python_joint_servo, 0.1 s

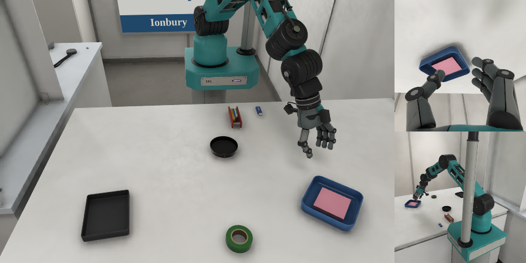R joints -16 51 81 -14 27 -95, 632 238 111, 29 30 -91, -51 85 12, 42, tips 0 -32 122, 19 25 123, 0 25 123, -19 25 123. Camera 1220 -117 635, -79 4 -61, 5 100 0
arm.servo_j([-0.271, 0.881, 1.408, -0.236, 0.470, -1.663])
arm.gripper.move(0.042)
arm.move_thumb(0.000, -0.032, 0.122)
arm.move_index(0.019, 0.025, 0.123)
arm.move_middle(0.000, 0.025, 0.123)
arm.move_ring(-0.019, 0.025, 0.123)

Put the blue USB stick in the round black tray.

arm.servo_j([-0.308, 0.788, 1.572, -0.168, 0.462, -1.585])
arm.gripper.move(0.037)
arm.move_thumb(0.000, -0.030, 0.122)
arm.move_index(0.019, 0.022, 0.123)
arm.move_middle(0.000, 0.022, 0.123)
arm.move_ring(-0.019, 0.022, 0.123)
